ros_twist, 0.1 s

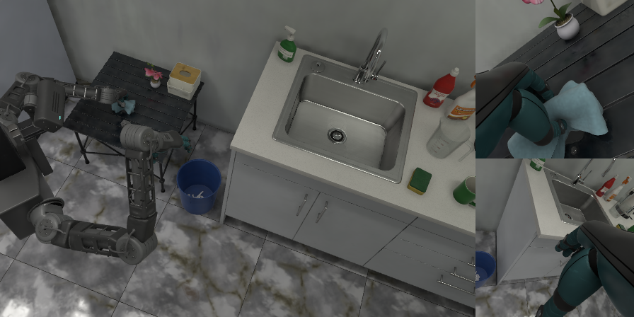R 460 -296 1133, 0 0 -100, 100 0 0, 96, tips 15 -12 123, 21 106 124, 4 106 125, -13 107 122. L 598 445 452, 1 0 -100, -78 -62 -1, 12, tips 19 -37 122, 21 -65 126, 3 -63 125, -13 -60 122. Base. Camera 100 -980 2419, 36 36 -86, 81 -57 10

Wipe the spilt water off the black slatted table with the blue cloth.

right_twist: {linear: {x: 0.000, y: 0.000, z: 0.000}, angular: {x: 0.00, y: 0.00, z: 0.00}}
right_gripper: {position: 0.096}
right_thumb: {thumb_x: 0.000, thumb_y: 0.000, thumb_z: 0.000}
right_index: {index_x: 0.000, index_y: 0.000, index_z: 0.000}
right_middle: {middle_x: 0.000, middle_y: 0.000, middle_z: 0.000}
right_ring: {ring_x: 0.000, ring_y: 0.000, ring_z: 0.000}
left_twist: {linear: {x: -0.049, y: -0.036, z: 0.000}, angular: {x: 0.00, y: 0.00, z: 0.00}}
left_gripper: {position: 0.000}
left_thumb: {thumb_x: 0.000, thumb_y: 0.000, thumb_z: 0.000}
left_index: {index_x: 0.000, index_y: 0.000, index_z: 0.000}
left_middle: {middle_x: 0.000, middle_y: 0.000, middle_z: 0.000}
left_ring: {ring_x: 0.000, ring_y: 0.000, ring_z: 0.000}
cmd_vel: {linear: {x: 0.000, y: 0.000}, angular: {z: 0.00}}
